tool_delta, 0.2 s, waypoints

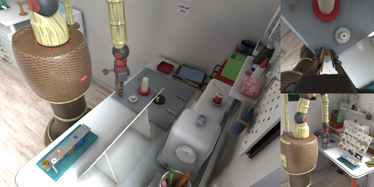R -53 758 753, 0 100 -1, 34 -1 -94, 22. Base. Camera 1542, 6 71 70, 100 -8 0

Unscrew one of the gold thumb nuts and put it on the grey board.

R499502501500500500495
